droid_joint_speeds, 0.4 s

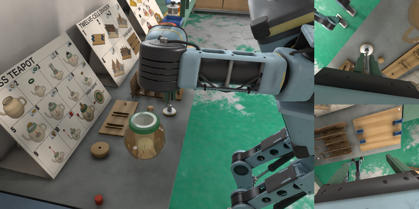R joints 6 128 32 112 124 -81 37, 434 -342 1073, 0 0 -100, 0 -100 0, 110. L joints 125 20 -104 111 -88 77 30, 421 41 874, 0 0 -100, 86 51 0, 16. Torso joints 391. Base. Camera 283 830 1409, 19 -79 -58, -97 -23 0

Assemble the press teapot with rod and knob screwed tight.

[0.01, 0.00, 0.00, 0.00, 0.00, -0.01, 0.00, 0.00, 0.04, 0.00, -0.02, 0.01, 0.02, -0.02, 1.97, 0.85, -0.004, 0.000, 0.000, 0.000]
